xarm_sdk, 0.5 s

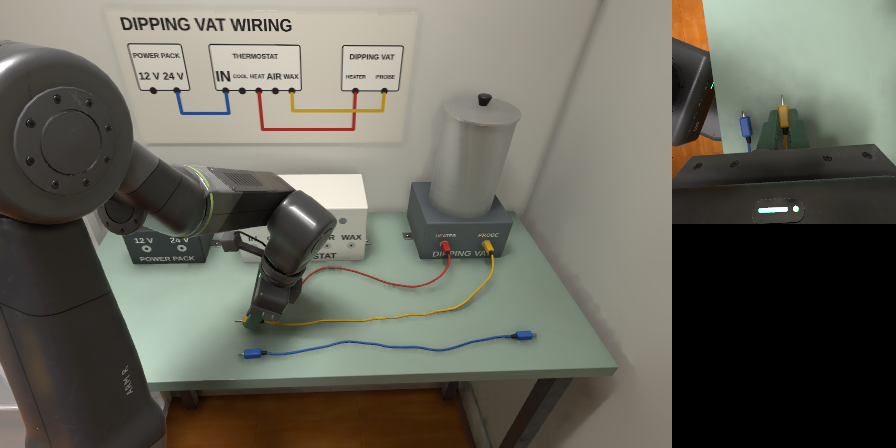R 393 57 32, -19 38 -91, 89 45 0, 12. Camera 43 -270 593, 71 35 -61, 45 -89 2
arm.set_servo_cartesian([392.7, 57.2, 31.7, -180.0, -25.1, 116.9])
arm.set_gripper_position(92)

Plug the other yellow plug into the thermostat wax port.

arm.set_servo_cartesian([409.1, 49.5, 61.6, -179.9, -25.0, 104.5])
arm.set_gripper_position(0)
